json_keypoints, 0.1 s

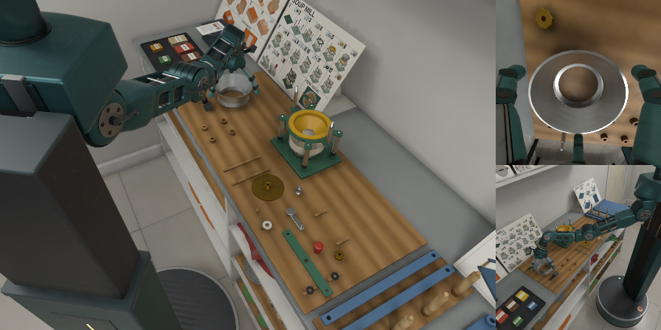R 703 -145 71, 1 0 -100, -97 -24 -1, 148, tips 0 -93 147, 81 47 147, -81 47 147. Base. Camera -348 -338 864, 65 8 -76, 13 -99 0
{"arm": {"points": [701.5, -144.8, 191.5, 784.2, -125.2, 72.3, 621.4, -165.4, 70.7], "thumb": [0.0, -93.0, 147.3], "index": [80.9, 46.7, 147.2], "middle": [-81.0, 46.7, 147.2]}, "base": [0.0, 0.0, 0.000]}

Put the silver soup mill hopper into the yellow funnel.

{"arm": {"points": [701.5, -144.8, 191.4, 784.2, -125.1, 72.2, 621.3, -165.4, 70.6], "thumb": [0.0, -82.2, 152.5], "index": [72.2, 41.6, 152.3], "middle": [-71.3, 41.6, 152.3]}, "base": [0.1, 0.0, 0.000]}
